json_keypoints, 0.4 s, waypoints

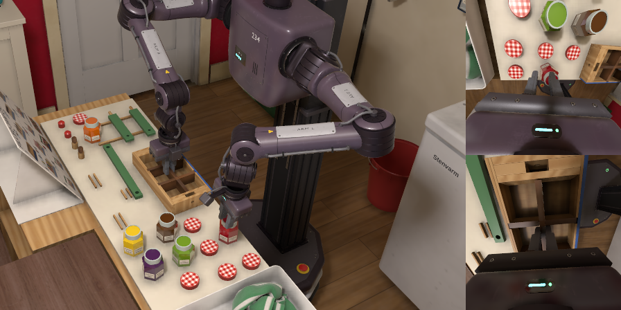R 391 4 55, -1 -7 -100, -100 -1 1, 9. L 394 331 138, 0 -18 -98, 1 -98 18, 22. Base. Camera 1030 1237 1280, -44 -63 -64, -85 53 7
{"right": {"points": [391.6, 12.0, 175.0, 405.0, 4.0, 55.2, 376.2, 3.7, 55.4]}, "left": {"points": [393.1, 351.9, 256.6, 393.6, 309.9, 142.2, 393.4, 351.4, 134.8]}, "base": [0.0, 0.0, 0.000]}

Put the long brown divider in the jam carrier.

{"right": {"points": [391.4, 11.8, 174.3, 411.4, 3.9, 54.4, 369.6, 3.6, 54.8]}, "left": {"points": [393.3, 352.0, 256.4, 393.9, 310.0, 142.0, 393.6, 351.5, 134.6]}, "base": [0.1, 0.0, 0.000]}
